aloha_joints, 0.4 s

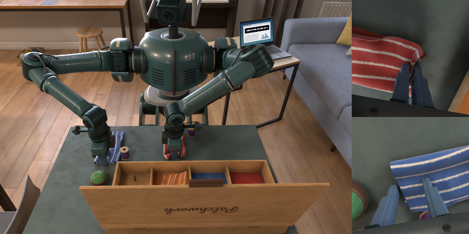R joints 113 58 -123 118 -81 75 -35, 378 -255 15, -9 0 -100, -100 0 9, 37. L joints 117 6 -125 105 -60 57 -11, 359 -1 14, -10 0 -99, 99 -1 -10, 6. Torso joints 256. Base. Camera 1060 -9 746, -79 1 -62, 2 100 0
[2.047, 0.110, -2.173, 1.828, -1.047, 0.991, -0.200, 0.05, 1.969, 1.004, -2.152, 2.057, -1.413, 1.316, -0.612, 0.34, 0.256, 0.000, 0.000, 0.000]

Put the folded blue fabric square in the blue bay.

[2.047, 0.111, -2.172, 1.828, -1.045, 0.992, -0.201, 0.07, 1.993, 1.017, -2.184, 2.090, -1.404, 1.310, -0.602, 0.12, 0.255, 0.000, 0.000, 0.000]
